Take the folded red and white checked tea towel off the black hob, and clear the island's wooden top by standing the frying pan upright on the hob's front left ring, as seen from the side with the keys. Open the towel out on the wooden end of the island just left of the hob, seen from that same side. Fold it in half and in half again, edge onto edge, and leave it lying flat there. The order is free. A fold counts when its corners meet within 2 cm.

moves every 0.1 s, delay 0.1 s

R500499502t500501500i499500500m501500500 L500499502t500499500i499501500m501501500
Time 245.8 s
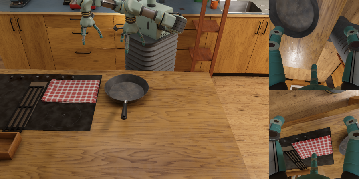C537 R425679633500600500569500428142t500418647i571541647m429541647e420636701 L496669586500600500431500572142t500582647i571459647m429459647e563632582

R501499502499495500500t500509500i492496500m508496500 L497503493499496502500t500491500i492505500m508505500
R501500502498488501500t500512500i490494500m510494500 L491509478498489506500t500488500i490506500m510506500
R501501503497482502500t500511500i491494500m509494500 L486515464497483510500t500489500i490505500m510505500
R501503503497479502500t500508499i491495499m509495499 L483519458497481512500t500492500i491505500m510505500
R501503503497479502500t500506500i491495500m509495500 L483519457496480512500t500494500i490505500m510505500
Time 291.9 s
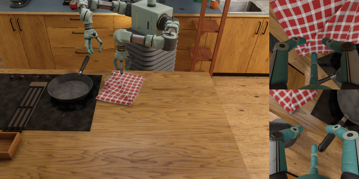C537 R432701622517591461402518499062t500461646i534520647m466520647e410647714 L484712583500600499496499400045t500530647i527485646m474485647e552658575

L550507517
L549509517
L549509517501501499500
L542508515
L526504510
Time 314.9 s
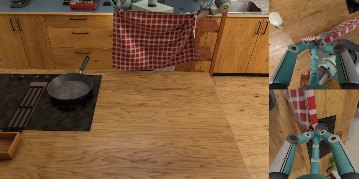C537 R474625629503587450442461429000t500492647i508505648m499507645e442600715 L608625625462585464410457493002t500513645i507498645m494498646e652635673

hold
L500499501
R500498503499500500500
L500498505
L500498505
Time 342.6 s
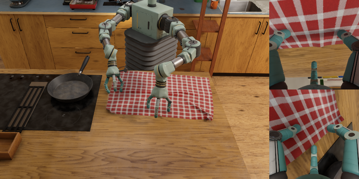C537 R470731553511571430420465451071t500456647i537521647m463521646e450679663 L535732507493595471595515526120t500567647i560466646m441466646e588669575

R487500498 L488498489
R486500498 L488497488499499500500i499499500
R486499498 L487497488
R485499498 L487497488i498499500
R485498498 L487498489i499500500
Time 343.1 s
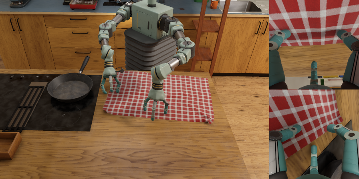C537 R465731551511571430420465451070t500457647i537521647m463521646e451680663 L529732502493595470595515527120t500567647i559466647m441466646e580669574

R487498498 L488499489
R491498499 L492499493
hold
Li501500500
hold
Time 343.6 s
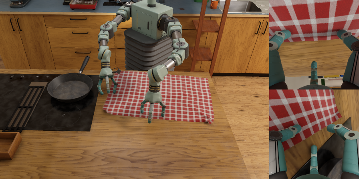C537 R461731549511571430420465451070t500457647i537521647m463521646e453681661 L526732497493595470595515527119t500567647i558466647m441466646e571670573

hold
R501487504 L500485502t500492500i493504500m508504501
R501477505 L502472502499499500500t500488500i490506500m511506501
R504471510503501501500 L510465501499498500500i490506500m511506500
R509475517506502500500 L520470500498496500500t500494500i490506500m509505500
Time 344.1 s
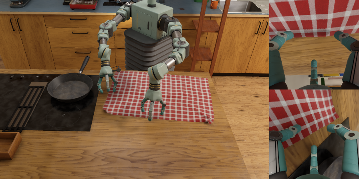C537 R460727550511571430420464452070t500457647i537521647m463521646e452679662 L526727497493595470595515527102t500559647i552470647m449470647e571668573

R513480523509503500500 L532478498497495500500t500497500i490506500m509506500
R515485527511504500500 L539483496496494500500t500496500i490506500m510506500
R517490531513504500500 L547488494495492500500t500494500i490506500m510506500
R520494535515505500500 L552493493495491500500t500492500i491505500m505503500
R521497538516505500500 L556495492494491500500t500491500i496503500m505503500
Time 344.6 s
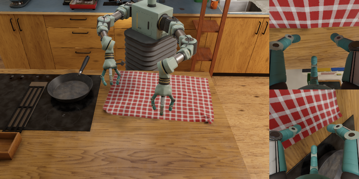C537 R466721560507580441418471451070t500457647i537521647m463521646e448667664 L541719495496593464592517535075t500551647i537478647m463479647e582664574

R522498540517506500500 L558496492494491500500t500489500i497502500
R522499541518506500500 L558496492494491500500t500492498i489507497m512507497
R522499541518506500500 L558496492494491500500t500497500i498501500m502501500
R523500540518506500500 L557496492494490500500t500492499i492505498m509505498
R523500540518505500500 L558496492494490500500t500499501i504497501m496498501
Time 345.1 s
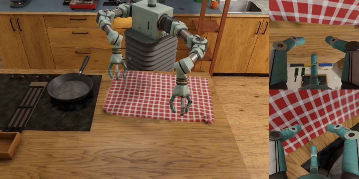C537 R476721577503593463413484453070t500457647i537521647m463521646e448657665 L566718490501590456587521545055t500539646i529483646m470483646e598665578

R523500540518506500500 L557496492494490500500
R522499540518506499500 L558496492494491500500
R522500540518506500500 L557496492494491500500t500501500
R520500538517505500500 L555496492495491500500m499499500
R515500527512503500500 L538497495
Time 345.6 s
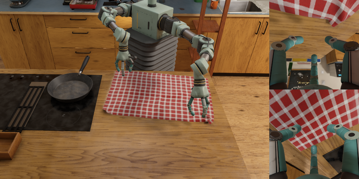C537 R485722594501599488409496458070t500457647i537521647m463521646e452651664 L592717485508586449579525555059t500538647i532481647m468482647e609667583

L519497499498497500500
R501499505502501500500
hold
hold
R500509502 L500510501
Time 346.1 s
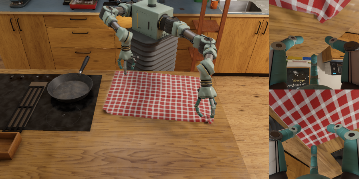C537 R488722599501600497408499460070t500457647i537521647m463521646e455649663 L599717484510585448577526558060t500538647i532481647m467481647e611668584

R501519502 L502522500
R501527502 L502531499
R500526501 L502529499
R500520501 L500523501
R500514502 L500516503
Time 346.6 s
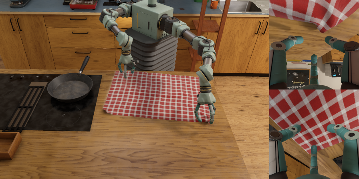C537 R488731599500600497408499460070t500457647i537521647m463521646e455654662 L600727483510585448577526558060t500538647i532481647m467481647e610671583

R500509502 L499511504
R500508503 L499508504
R500505502
L499501503
Rm500501501
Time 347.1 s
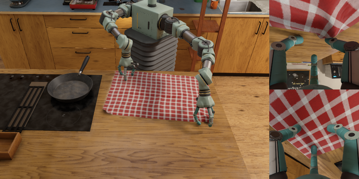C537 R488735599500600497408499460070t500457647i537521647m463521646e454657661 L599732484510585448577527558060t500538647i532481647m467481647e610673583

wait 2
L500499502
Rm499501501
R499501501 L500500502
R497501500499499499500 L501500501t500501500
R492502498500498499500 L504500500
R486502496500497499500 L507500499
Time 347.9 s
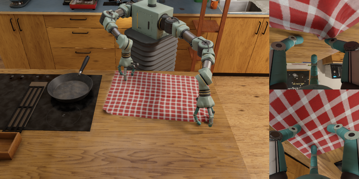C537 R488735599500600497409499460069t500457647i537521647m463520646e455657661 L600732484510585448577526558059t500537646i532481647m467481647e610673583

R482501493500496499500m499503502 L510499498
R480501493499495499500m498505502 L512499498
R479501493499495499500 L513499498t500503501i501501500
R478501493499495500500m497506502 L512497498
R478502493499495500500m497507501 L507490499
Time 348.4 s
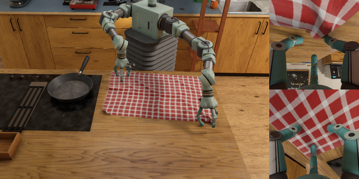C537 R480735596501600497411500454068t500457647i537521647m464519646e454659661 L604732482510585448577526558059t500537646i532481647m467481647e609673583

R479502493499495500500m496507501 L503483500t500503500
R480502494500495499500m496507501 L498475501t500501500
R481501495500496499500 L496471502t500499500
R486501497m496507501 L494469503
L494470503
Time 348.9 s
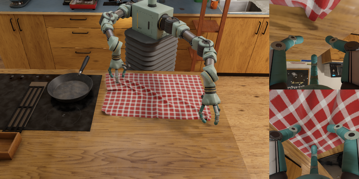C537 R472735592501600498414500448069t500457647i537521647m464522647e454660661 L605725481510585448577527558061t500539647i533482647m467481647e609671583

R498501501499499500500m496505501 L496477503
Rm496504501 L498486502
hold
R499501502 L499497502
Rm496503501
hold
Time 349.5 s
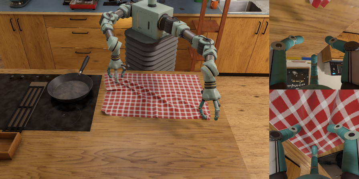C537 R471735592500600497415499447070t500457647i537521647m463523646e454661661 L604718482510585448577526558060t500538647i533482647m467481647e609669583

hold
R504488503498499499500t500504500i496498500m501499501 L480498509502503500500t500495500i496502500m504502500
R510475504496499498500t500512500i489494500m509494500 L461498515504506500500t500494500
R522467507492497498500t500512500m510493500 L445498521505509499500t500494500i496502500m504502500e493494498
R532469510490496498500t500508500i491495500m511493500 L443498523505510499500t500494500i496502500m504503500e491493496
R543475514488495499500t500505500m505496500 L443498523505510500500i496502500m504503500
